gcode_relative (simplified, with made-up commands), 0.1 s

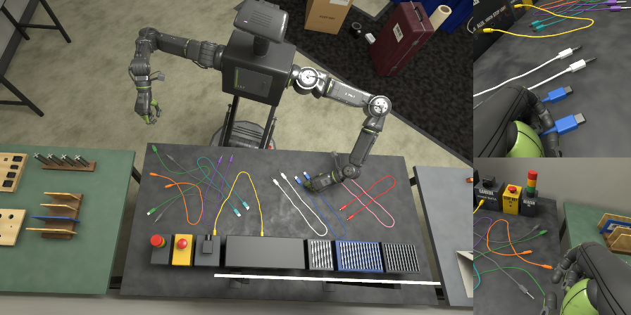R 360 -348 231, 4 38 -93, 100 -7 1, 4, tips 17 33 106, 18 61 108, 6 44 74, -10 40 66, -21 39 59. L 331 397 -4, -23 -28 -93, -76 65 -1, 0, tips 18 -36 106, 19 -57 108, 6 -43 74, -10 -40 66, -22 -40 59. Base. Camera 867 107 1258, -40 -7 -92, -29 96 6

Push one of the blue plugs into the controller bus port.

T2 M100 (index) 0.4 1.5 -0.1
